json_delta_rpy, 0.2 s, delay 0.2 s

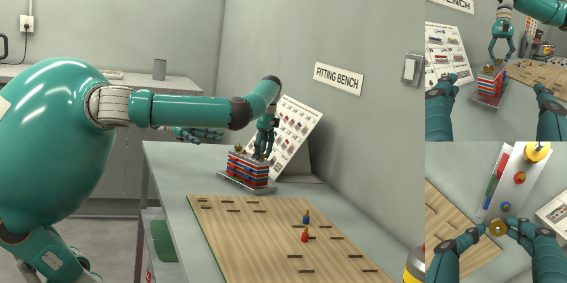R 635 -208 130, 0 0 -100, 86 51 0, 35, tips 0 -27 145, 12 25 147, -12 26 147. L 556 10 129, 42 -90 -9, -91 -42 0, 126, tips 0 75 145, 12 -74 147, -12 -74 147. Base. Camera -487 -1551 583, 55 80 -24, 84 -54 11

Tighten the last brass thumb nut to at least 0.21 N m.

{"right": {"grip": 0.22, "thumb": {"thumb_x": 0.0, "thumb_y": 4.1, "thumb_z": 0.0}, "index": {"index_x": 0.0, "index_y": -4.6, "index_z": 0.1}, "middle": {"middle_x": 0.0, "middle_y": -5.5, "middle_z": 0.1}}}
